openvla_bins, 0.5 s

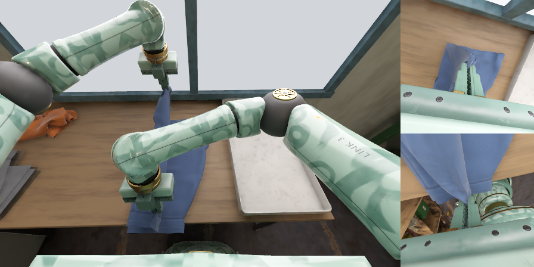R -119 203 406, 1 80 60, 100 -3 2, 5. L -127 -173 541, -1 44 90, 100 -3 2, 3. Base. Head 0 52. Camera 1321, 0 -62 -79

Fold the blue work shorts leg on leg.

128 128 128 128 128 128 9 128 128 128 128 128 128 0 128 128 128 128 128
